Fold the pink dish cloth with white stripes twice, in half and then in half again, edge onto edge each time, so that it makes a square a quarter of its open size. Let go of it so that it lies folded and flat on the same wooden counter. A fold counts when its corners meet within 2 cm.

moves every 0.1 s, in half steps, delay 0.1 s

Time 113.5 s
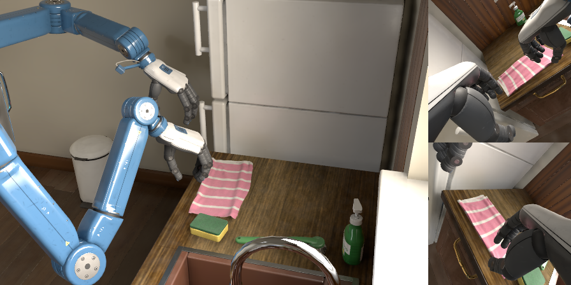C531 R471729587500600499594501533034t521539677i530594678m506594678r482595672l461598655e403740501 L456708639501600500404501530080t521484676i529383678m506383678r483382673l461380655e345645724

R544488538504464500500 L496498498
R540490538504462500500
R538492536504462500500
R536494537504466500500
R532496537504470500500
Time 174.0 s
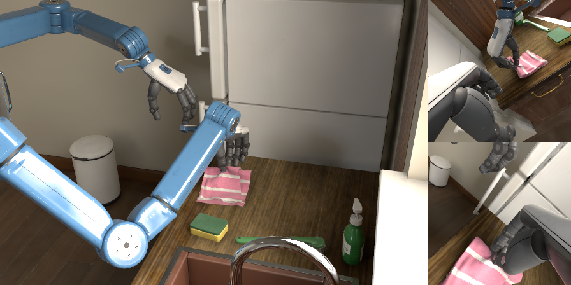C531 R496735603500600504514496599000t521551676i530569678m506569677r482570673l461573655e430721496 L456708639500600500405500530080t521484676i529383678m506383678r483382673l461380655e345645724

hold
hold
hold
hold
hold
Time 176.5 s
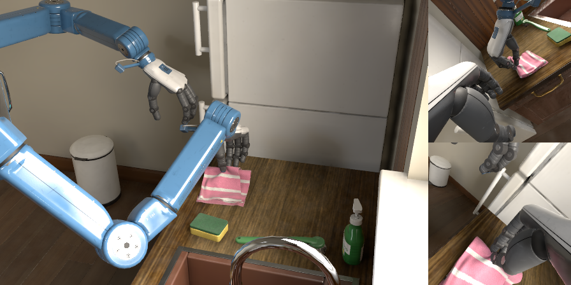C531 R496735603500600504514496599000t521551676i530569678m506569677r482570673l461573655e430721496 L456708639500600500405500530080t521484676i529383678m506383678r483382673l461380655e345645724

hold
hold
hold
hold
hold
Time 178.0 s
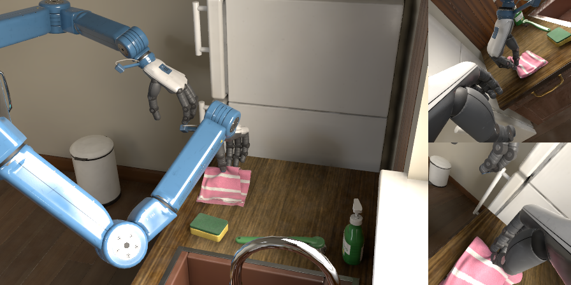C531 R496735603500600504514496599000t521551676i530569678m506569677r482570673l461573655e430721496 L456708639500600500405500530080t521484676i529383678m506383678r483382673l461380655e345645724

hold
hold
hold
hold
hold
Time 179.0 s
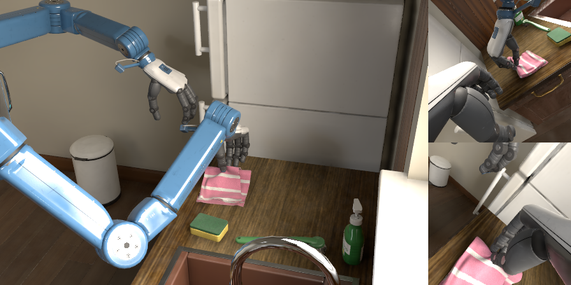C531 R496735603500600504514496599000t520552676i530570678m506569677r482570673l461573655e430721496 L456708639500600500405500530080t522484676i529383678m506383678r483382673l461380655e345645724

hold
hold
hold
hold
hold
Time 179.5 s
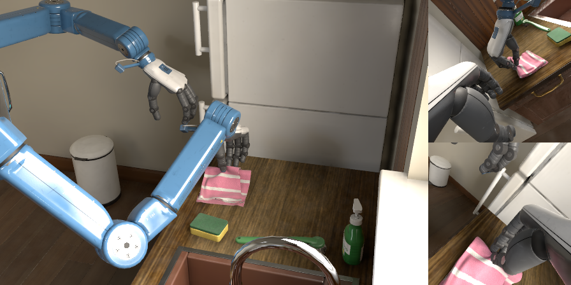C531 R496735603500600503514496599000t520552676i530570678m506569677r482570673l461573655e430721496 L456708639500600500405500530080t521484676i529383678m506383678r483382673l461380655e345645724

hold
hold
hold
R498492500502502500500
R500484500
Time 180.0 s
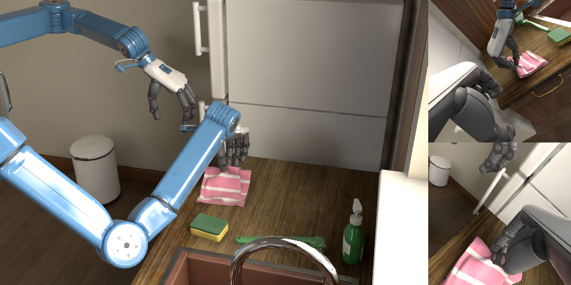C531 R496735603500600504515496599000t520552676i530570678m506569677r482570673l461573655e430721495 L456708639500600500405500530080t521484676i529383678m506383678r483382673l461380655e345645724

R502470500502502500500
R504458502502504500500
R507452505504506500500
R509448507504508500500
R513446509504508498500
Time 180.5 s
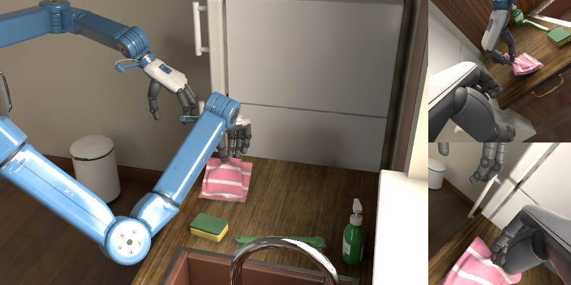C531 R498724605501600507519493598000t520552676i530570678m506569677r482570673l461573655e433718497 L456708639500600500405500530080t521484676i529383678m506383678r483382673l461380655e345645724

R515446509504506498500
R515450511504506500500
R518450514502506500500e519482532
R520454518502506500500
R524454520502508498500
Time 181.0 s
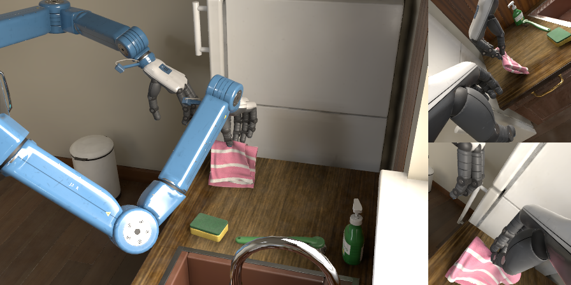C531 R504711608502600510525490596000t520552676i530570678m506569677r482570673l461573655e439713503 L456708639500600500405500530080t521484676i529383678m506383678r483382673l461380655e345645724

R524460520502508498500
R520464518
R513474513500504498500t502512497
R509484507
R502492504
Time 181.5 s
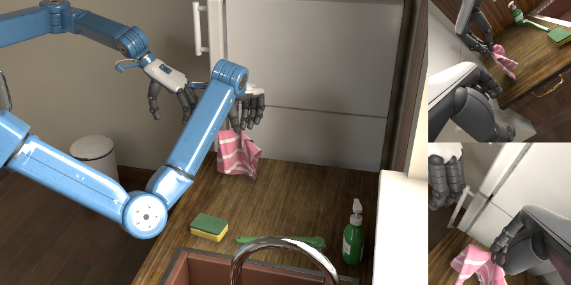C531 R509704613503600509530490595000t520552676i531570678m506569677r482570673l461573655e443708509 L456708639500600500405500530080t521484676i529383678m506383678r483382673l461380655e345645724

Rm500499499
R498498498502500500500t502512496
hold
Rm500499500
hold
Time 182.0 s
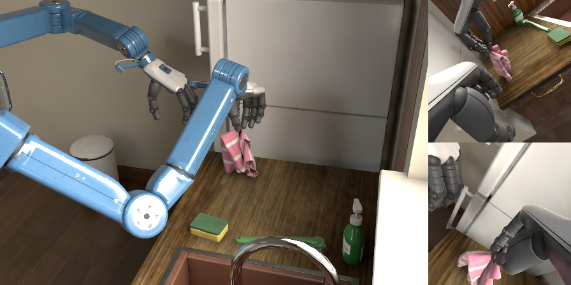C531 R509704613503599510530489595000t520553676i531570678m506569676r482570673l461573655e443708509 L456708639500600500405500530080t521484676i529383678m506383678r483382673l461380655e345645724

hold
Rt503512497
hold
hold
hold
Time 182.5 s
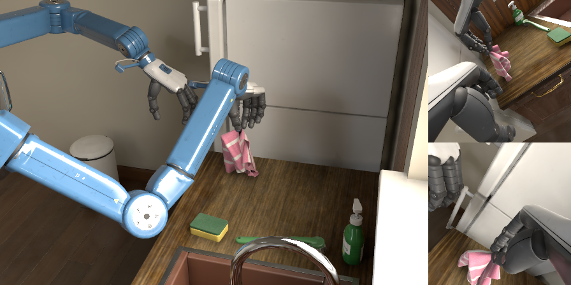C531 R509704613503599510530489595000t520553676i531570678m506569677r482570673l461573655e443708509 L456708639500600500404500530080t521484676i529383678m506383678r483382673l461380655e345645724

hold
hold
hold
hold
hold
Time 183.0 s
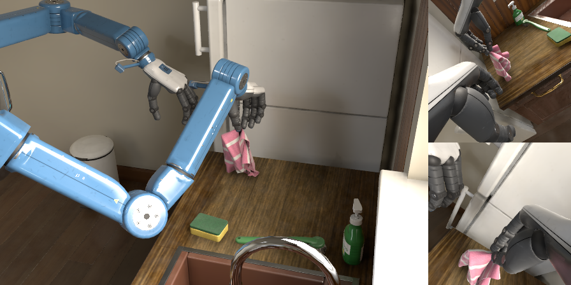C531 R509704613503599510530489595000t519553676i531570678m506569677r482570673l461573655e443708509 L456708639500600500405500530080t521484676i529383678m506383678r483382673l461380655e345645724

Rm500498499
hold
hold
hold
hold
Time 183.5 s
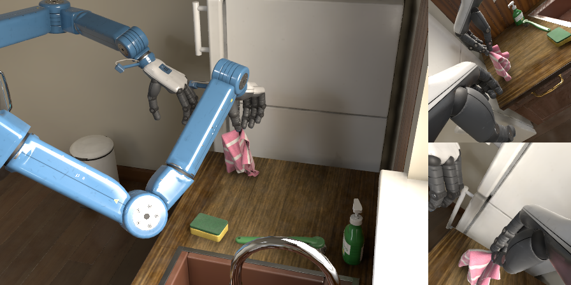C531 R509704613503599510530489595000t519553676i531570678m505569677r482570673l461573655e443708509 L456708639500600500405500530080t522484676i529383678m506383678r483382673l461380655e345645724

hold
hold
hold
hold
hold
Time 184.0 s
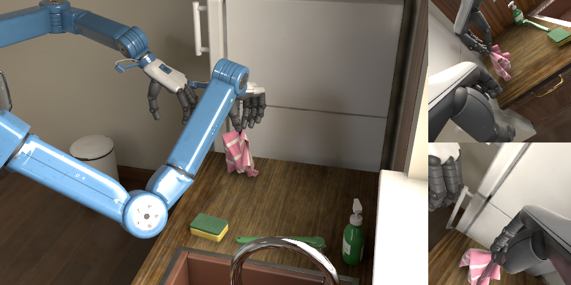C531 R509704613503599510530489595000t519553676i531570678m505569677r482570673l461573655e443708509 L456708639500600500405500530080t521484676i529383678m506383678r483382673l461380655e345645724

hold
hold
hold
hold
hold
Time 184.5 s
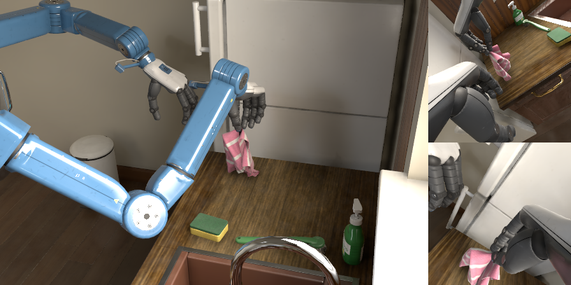C531 R509704613503599510530489595000t519553676i531570678m505569677r482570673l461573655e443708509 L456708639500600500405500530080t521484676i529383678m506383678r483382673l461380655e345645724

hold
hold
hold
hold
hold
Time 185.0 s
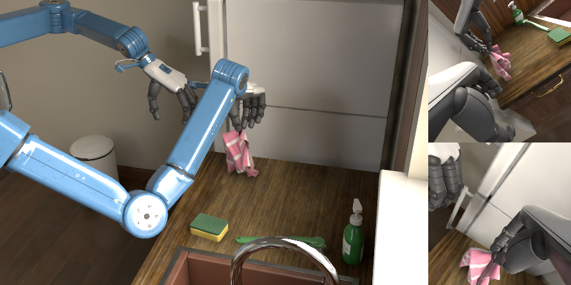C531 R509704613503599510530489595000t519553676i531570678m505569677r482570673l461573655e443708509 L456708639500600500405500530080t521484676i529383678m506383678r483382673l461380655e345645724

hold
hold
hold
hold
hold
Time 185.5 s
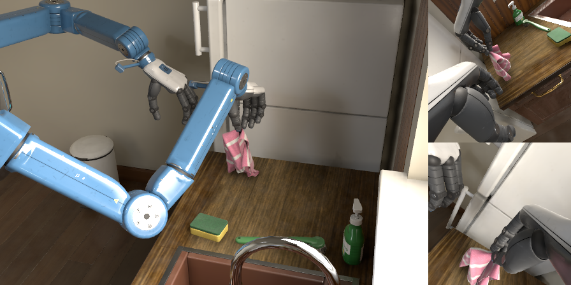C531 R509704613503599510530489595000t519553676i531570678m505569677r482570673l461573655e443708509 L456708639500600500405500530080t521484676i529383678m506383678r483382673l461380655e345645724

hold
hold
hold
hold
hold
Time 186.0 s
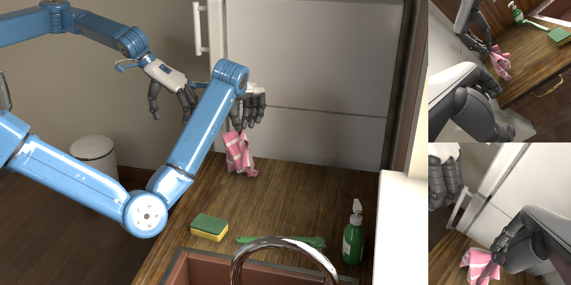C531 R509704613503599510530489595000t519553676i531570678m505569677r482570673l461573655e443708509 L456708639500600500405500530080t521484676i529383678m506383678r483382673l461380655e345645724

hold
hold
hold
hold
hold
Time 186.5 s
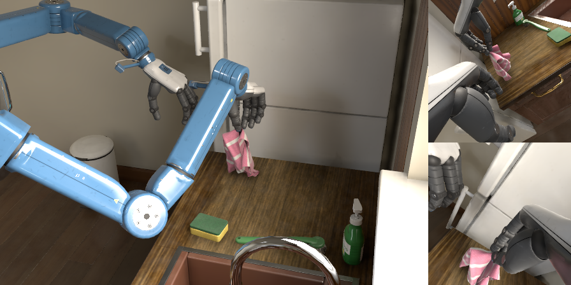C531 R509704613503599510530489595000t519553676i531570678m505569677r482570673l461573655e443708509 L456708639500600500405500530080t521484676i529383678m506383678r483382673l461380655e345645724

hold
hold
hold
hold
hold
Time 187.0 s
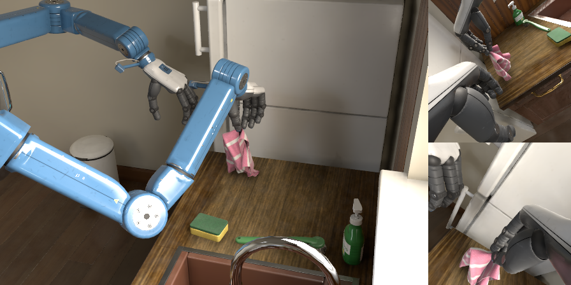C531 R509704613503599510530489595000t519553676i531570678m505569677r482570673l461573655e443708509 L456708639500600500405500530080t521484676i529383678m506383678r483382673l461380655e345645724

hold
hold
hold
hold
hold
